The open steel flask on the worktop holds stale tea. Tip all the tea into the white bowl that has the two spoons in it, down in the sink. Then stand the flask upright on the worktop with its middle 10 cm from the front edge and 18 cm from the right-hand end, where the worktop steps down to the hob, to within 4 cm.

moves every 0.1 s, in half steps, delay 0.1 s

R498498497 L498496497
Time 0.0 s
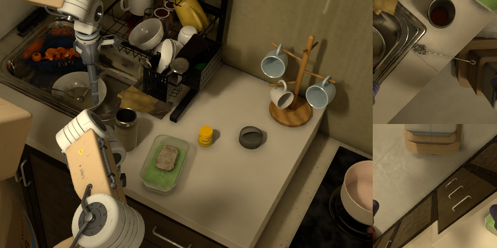C549 R478792434499600499474501597126t500426646i500574647e485719382 L457801546493600499526501403126t500575646i500426647e407711532

R498500497 L498500497
R498508497e499512503 L498508497e507508496
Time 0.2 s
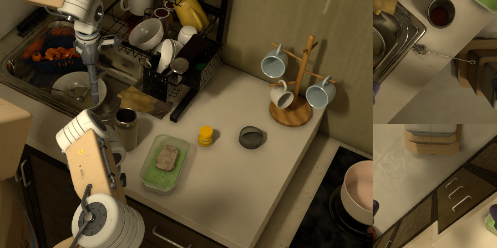C549 R478792434499600499474501597126t500426646i500574647e485719382 L457801546493600499526501403126t500575646i500426647e407711532

R498520497e499524503 L498520497e507516492
R498530497e499534503 L498528497e505526493
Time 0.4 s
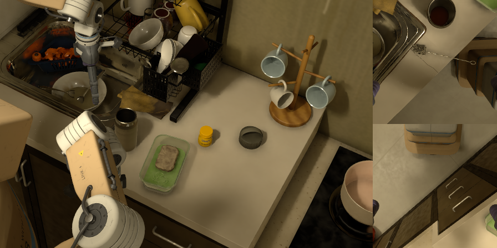C549 R478794434499600499474501597126t500426646i500574647e485720382 L457803546493600499526501403126t500575646i500426647e408712532

R498540497e500542504 L498536497e507534496
R498548497e505546504 L499546498e508540498
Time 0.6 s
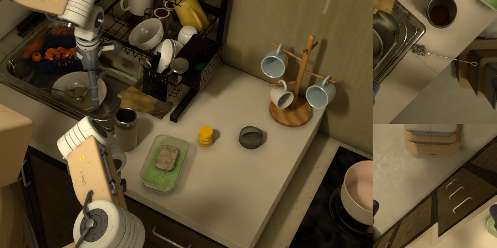C549 R478798434499600499474501597126t500426646i500574647e485724382 L457807545493600499526501403126t500575646i500426647e408714531

R498548497e504546502 L499546498e509542499
R498540497e501542502 L498540497e506540499
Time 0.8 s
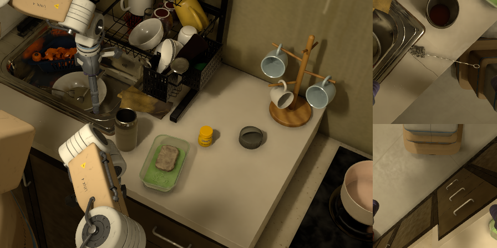C549 R478804434499600499474501597126t500426646i500574647e485729382 L457813546493600499526501403126t500575646i500426647e408718531

R498534497e499540503 L498534497e505536497
R497538495e499540503 L498536497e505538497
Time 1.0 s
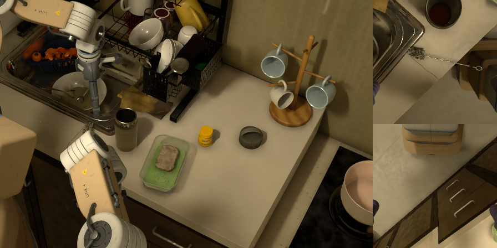C549 R478808434499600499474501597126t500426646i500574647e486733382 L457818546493600499526501403126t500575646i500426647e409723531

R498540497e499542503 L498540497e506542499
R498540497e500544504 L496540498e506542499
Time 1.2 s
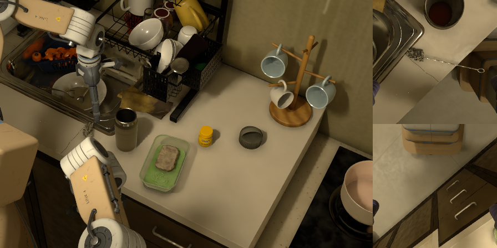C549 R478813434499600499474501597126t500426646i500574647e486738382 L457822545493600499526501403126t500575646i500426647e409727530

R498538497e500542504 L496536498e505540497
R498538497e499542503 L498534497e506540499
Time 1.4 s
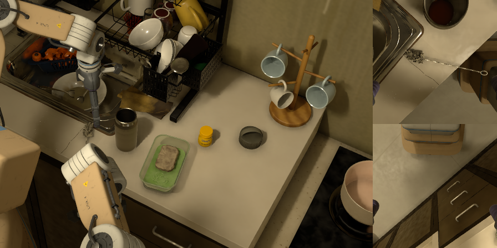C549 R478818434499600499474501597126t500426646i500574647e486743382 L457827546493600499526501403126t500575646i500426647e409731530

R498538497e502542503 L501536497e506540499
R498538497e502542503 L499538498e507540500
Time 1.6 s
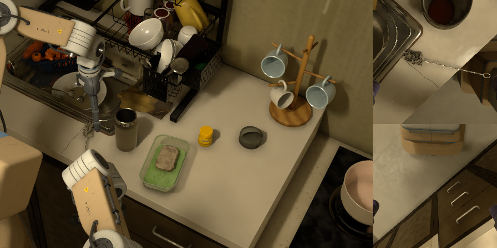C549 R478822434499600499474501597126t500426646i500574647e486747382 L457831545493600499526501403126t500575646i500426647e409736530

R498538497e502540503 L498538497e506540499
R498538497e499540503 L498536497e506540499
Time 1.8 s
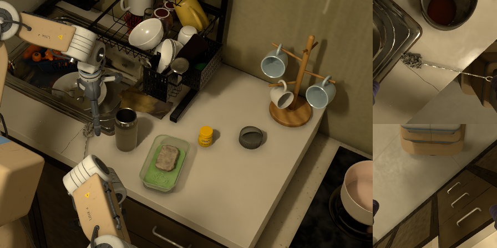C549 R478827434499600499474501597126t500426646i500574647e487752382 L457836546493600499526501403126t500575646i500426647e409740530

R498536497e499540503 L499534498e506538499
R498540497e502542503 L496538498e506540499
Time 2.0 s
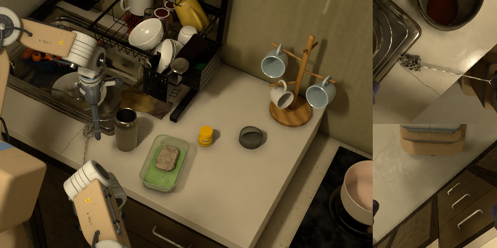C549 R478831434499600499474501597126t500426646i500574647e487756382 L457840546493600499526501403126t500575646i500426647e409744529

R499538498e502542503 L498536497e506540499
R499534498e502540503 L499534498e506538499
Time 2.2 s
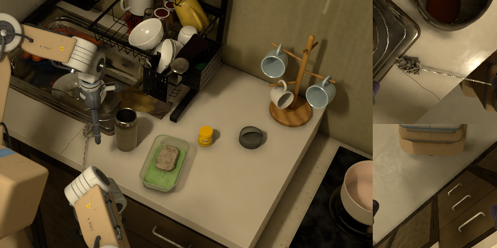C549 R478837434499600499474501597126t500426646i500574647e487763382 L457846546493600499526501403126t500575646i500426647e409750529

R498532497e499538503 L498532497e505536497
R498524497e497530502 L498522497e503532494
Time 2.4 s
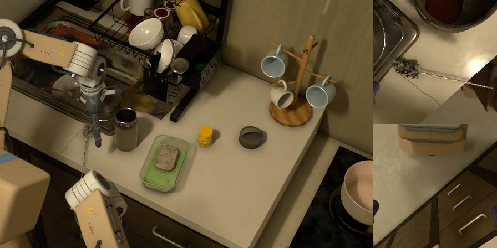C549 R478840434499600499474501597126t500426646i500574647e487765382 L457849546493600499526501403126t500575646i500426647e409752529

R496510498 L498508497
hold
